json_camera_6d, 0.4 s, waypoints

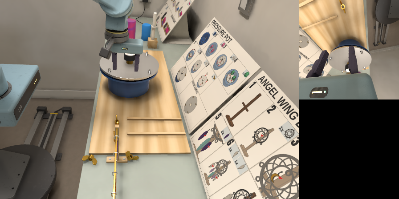R -102 -106 720, -8 79 61, -100 -6 -5, 55. Base. Camera 549, 8 -79 -60
{"arm": {"position": [-0.102, -0.106, 0.720], "rotation": [0.003, 0.608, -0.794, -0.996, -0.064, -0.054], "gripper": 0.055}, "base": [0.000, 0.000, 0.000]}

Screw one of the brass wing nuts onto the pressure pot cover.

{"arm": {"position": [-0.107, -0.049, 0.692], "rotation": [0.203, 0.610, -0.766, -0.976, 0.059, -0.211], "gripper": 0.055}, "base": [0.000, 0.000, 0.000]}
